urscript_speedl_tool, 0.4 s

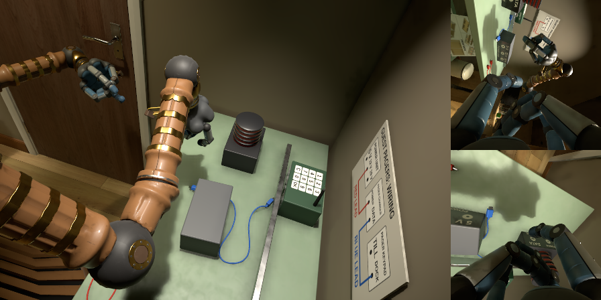R -10 672 692, 14 96 24, 58 -28 76, 0, tips 0 35 115, 22 0 179, 0 -6 139, -22 0 179. L -281 646 838, 73 0 -69, 62 -42 66, 0, tips 0 -35 115, 22 0 179, 0 7 139, -22 0 179. Base. Camera 832, 9 72 69, 99 -13 0

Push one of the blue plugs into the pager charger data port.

speedl(in_tool([-0.015, -0.026, 0.001, 0.18, -0.11, -1.05]), a=5) # right
rq_move(255) # right
set_thumb([0.000, -0.001, 0.004]) # right
set_index([0.000, 0.000, 0.000]) # right
set_middle([0.000, 0.000, 0.000]) # right
set_ring([0.000, 0.000, 0.000]) # right
speedl(in_tool([0.000, 0.024, 0.083, -0.03, -0.09, -0.06]), a=5) # left
rq_move(255) # left
set_thumb([0.000, 0.003, -0.004]) # left
set_index([0.000, 0.000, 0.000]) # left
set_middle([0.000, 0.000, 0.000]) # left
set_ring([0.000, 0.000, 0.000]) # left
set_base([0.000, 0.000, 0.000])
